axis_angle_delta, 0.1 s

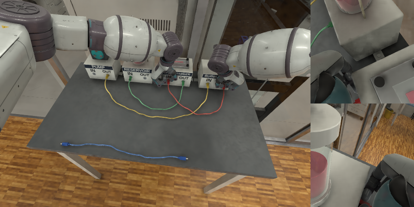R 753 -281 36, 21 9 -97, 0 -100 -9, 0, tips 23 43 133, 27 69 135, 9 56 78. L 755 10 37, 13 -49 -86, 5 -87 50, 13, tips 24 -35 134, 26 -81 136, 9 -55 92. Base. Head 7 53. Camera 163 9 629, 60 7 -80, 12 -99 0

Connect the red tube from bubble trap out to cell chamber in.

right position: 0.5 0.1 0.0; rotation: -0.05 0.43 0.90 0.1; thumb: 0.3 0.9 -0.4; index: 0.2 -1.0 -0.6; middle: 0.0 0.0 0.0
left position: 0.1 0.0 -0.1; rotation: -0.21 0.98 -0.05 0.1; gripper: 1.2; thumb: 0.0 0.0 0.0; index: 0.0 0.0 0.0; middle: 0.0 0.0 0.0
base: 0.0 0.0 0.0
